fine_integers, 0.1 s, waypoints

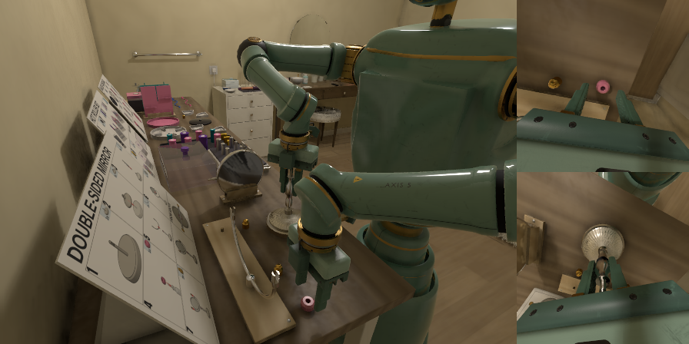R 393 -65 113, 0 0 -100, -59 81 0, 23. L 484 165 43, -1 0 -100, 0 100 0, 50. Camera 721 429 459, -39 -80 -45, -90 43 2
39346,-6517,11343,-9766,29855,0,2279,48360,16534,4287,-16,-31349,30,5040

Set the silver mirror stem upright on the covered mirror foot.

39451,-6481,10691,-9661,29917,13,0,48299,16516,4259,13,-31410,2,5040
